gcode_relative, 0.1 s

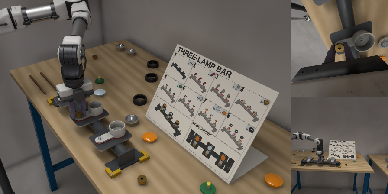R 398 -413 80, -1 0 -100, 100 -10 -1, 27. Base. Camera 67 -1261 711, 50 68 -54, 80 -60 -1

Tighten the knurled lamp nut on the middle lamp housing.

G91 G1 X0.0 Y0.0 Z0.0 A0.0 B0.0 C-6.0 S0.0
